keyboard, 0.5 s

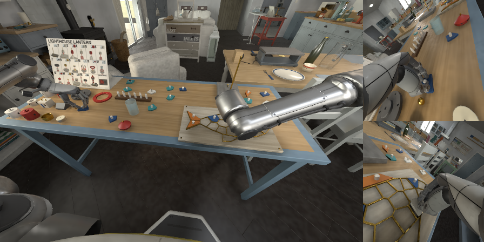R 282 406 349, 17 98 10, 95 -19 24, 2, tips 17 39 133, 27 57 135, 6 59 135, -11 46 60. L -564 429 541, 6 100 4, -86 7 -50, 15, tips 16 -33 134, 26 -64 135, 7 -64 135, -11 -44 71. Base. Head 7 45. Camera 442, 0 71 70, 100 0 0

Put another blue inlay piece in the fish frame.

R> a3 f4 s1 k1 j1 x2 thumb -1 0 0 L> f1 x15 thumb 2 -7 1 index 0 7 0 middle 0 7 0
